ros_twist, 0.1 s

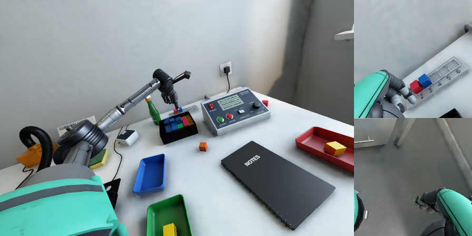R 168 -340 517, -33 0 -94, 94 0 -33, 96, tips 15 -12 123, 21 106 124, 4 106 125, -13 107 122, -28 104 102. L 605 566 846, 9 5 -100, -57 -82 -9, 21, tips 15 -22 124, 15 -72 125, 6 -43 74, -10 -41 66, -21 -39 60. Base. Head 48 15. Camera 233 69 1117, 50 72 -48, 69 -67 -28

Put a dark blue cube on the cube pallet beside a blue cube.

right_twist: {linear: {x: 0.000, y: 0.000, z: 0.000}, angular: {x: 0.00, y: 0.00, z: 0.00}}
right_gripper: {position: 0.096}
right_thumb: {thumb_x: 0.000, thumb_y: 0.000, thumb_z: 0.000}
right_index: {index_x: 0.000, index_y: 0.000, index_z: 0.000}
right_middle: {middle_x: 0.000, middle_y: 0.000, middle_z: 0.000}
right_ring: {ring_x: 0.000, ring_y: 0.000, ring_z: 0.000}
right_little: {little_x: 0.000, little_y: 0.000, little_z: 0.000}
left_twist: {linear: {x: -0.106, y: -0.097, z: 0.018}, angular: {x: -0.07, y: -0.11, z: -0.06}}
left_gripper: {position: 0.021}
left_thumb: {thumb_x: 0.000, thumb_y: 0.000, thumb_z: 0.000}
left_index: {index_x: 0.000, index_y: 0.000, index_z: 0.000}
left_middle: {middle_x: 0.000, middle_y: 0.000, middle_z: 0.000}
left_ring: {ring_x: 0.000, ring_y: 0.000, ring_z: 0.000}
left_little: {little_x: 0.000, little_y: 0.000, little_z: 0.000}
cmd_vel: {linear: {x: 0.000, y: 0.000}, angular: {z: 0.00}}
head: {pan: 0.00, tilt: 0.00}
